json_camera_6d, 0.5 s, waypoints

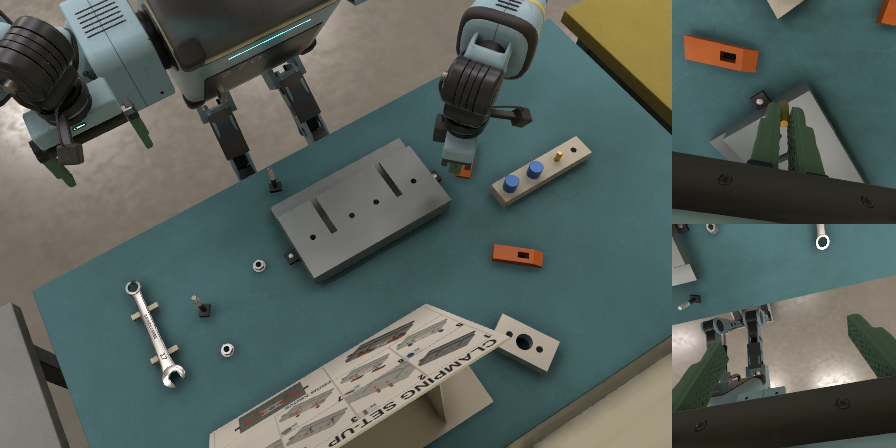R -330 -95 854, 6 43 90, -86 48 -17, 110. L 208 -105 1027, 7 44 90, -25 88 -41, 9. Base. Camera 1002, -6 -43 -90
{"right": {"position": [-0.330, -0.095, 0.854], "rotation": [0.508, 0.761, -0.403, -0.859, 0.482, -0.173], "gripper": 0.110}, "left": {"position": [0.208, -0.105, 1.027], "rotation": [0.965, 0.198, -0.171, -0.252, 0.878, -0.407], "gripper": 0.009}, "base": [0.000, 0.000, 0.000]}

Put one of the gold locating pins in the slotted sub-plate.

{"right": {"position": [-0.330, -0.095, 0.854], "rotation": [0.508, 0.761, -0.403, -0.859, 0.483, -0.171], "gripper": 0.110}, "left": {"position": [0.050, -0.053, 1.020], "rotation": [0.965, 0.199, -0.169, -0.253, 0.876, -0.411], "gripper": 0.008}, "base": [0.000, 0.000, 0.000]}
